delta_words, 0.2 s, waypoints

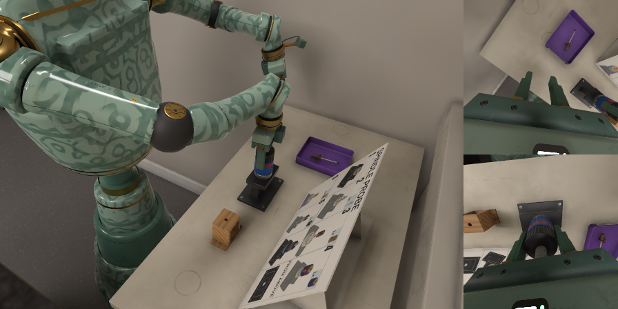R 98 620 682, -1 100 0, 37 0 93, 51. L 174 554 931, 33 94 -3, -7 -1 -100, 34. Base. Camera 755, 1 67 75, 100 -1 0

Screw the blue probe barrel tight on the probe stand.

R right 1 tipnear 1 cw 24 close 10 L right 1 away 1 B500500500
